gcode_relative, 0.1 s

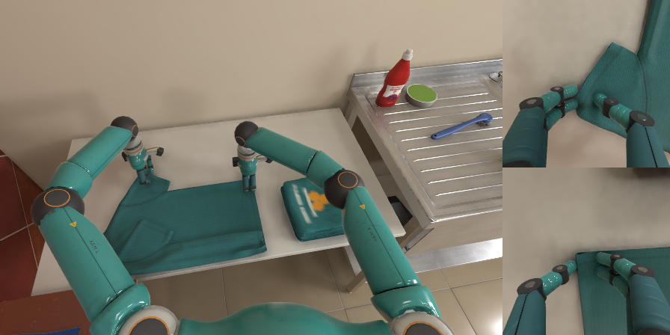R 596 73 17, 0 1 -100, -99 -17 0, 29, tips 0 -23 145, 12 23 146, -12 23 146. L 614 420 16, 0 0 -100, -98 -18 0, 23, tips 0 20 144, 12 -20 146, -12 -20 146. Base. Camera 34 57 842, 60 0 -80, 1 -100 0

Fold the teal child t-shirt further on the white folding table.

T1 G91 G1 X0.0 Y0.0 Z0.0 A0.0 B0.0 C0.0 S24.1
T2 G91 G1 X0.0 Y0.0 Z0.0 A0.0 B0.0 C0.0 S5.9
T2 M100 (thumb) 0.0 -1.0 0.1
T2 M100 (middle) 0.0 1.0 0.0
